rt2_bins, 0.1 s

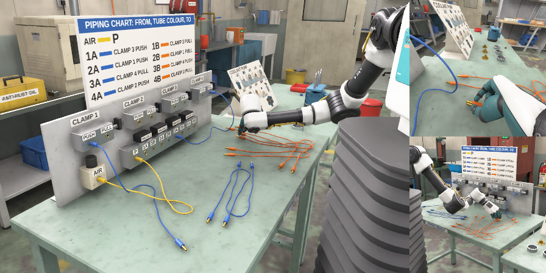R 328 -613 33, 36 -35 -87, -70 -71 -1, 0, tips 15 36 124, 16 58 125, 6 44 67, -10 42 59, -21 41 54. Base. Camera 486 638 528, 0 -92 -38, -100 0 1

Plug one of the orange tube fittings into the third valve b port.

0 127 128 127 128 128 128 254 128 128 128 128 128 128 128 128 128 128 128 128 128 128 128 128 128 128
